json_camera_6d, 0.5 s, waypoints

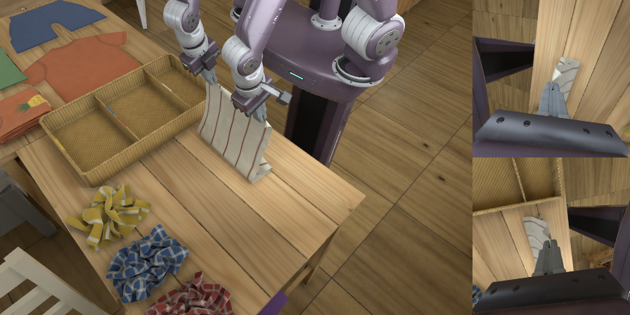R -73 -227 918, 22 41 88, 69 -71 15, 2. L 60 -109 829, 22 41 88, -69 71 -16, 2. Base. Camera 831, -1 -61 -79
{"right": {"position": [-0.073, -0.227, 0.918], "rotation": [-0.688, -0.577, 0.440, 0.691, -0.706, 0.155], "gripper": 0.002}, "left": {"position": [0.060, -0.109, 0.829], "rotation": [0.691, 0.573, -0.440, -0.688, 0.708, -0.158], "gripper": 0.002}, "base": [0.000, 0.000, 0.000]}

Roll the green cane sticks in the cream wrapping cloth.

{"right": {"position": [-0.028, -0.237, 0.971], "rotation": [-0.691, -0.573, 0.441, 0.626, -0.779, -0.032], "gripper": 0.000}, "left": {"position": [0.106, -0.120, 0.882], "rotation": [0.690, 0.574, -0.441, -0.629, 0.777, 0.029], "gripper": 0.000}, "base": [0.000, 0.000, 0.000]}
